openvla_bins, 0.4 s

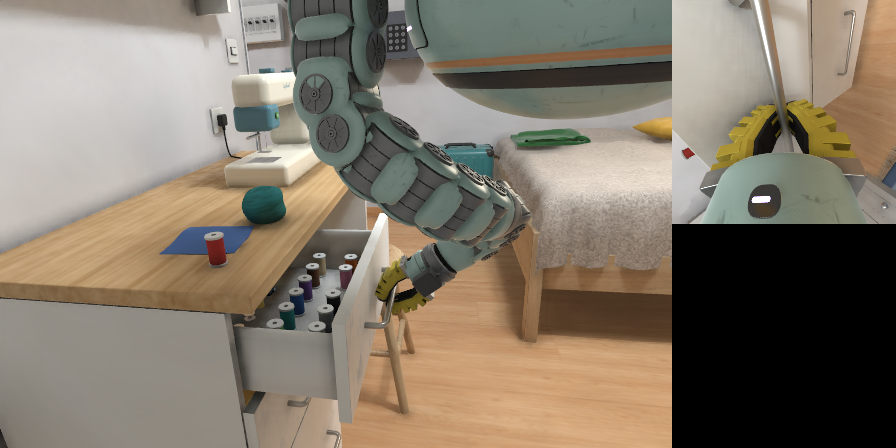R 92 128 766, -71 59 39, 67 74 10, 2. Camera 1002, -7 -94 -33

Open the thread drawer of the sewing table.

146 128 124 128 128 128 0
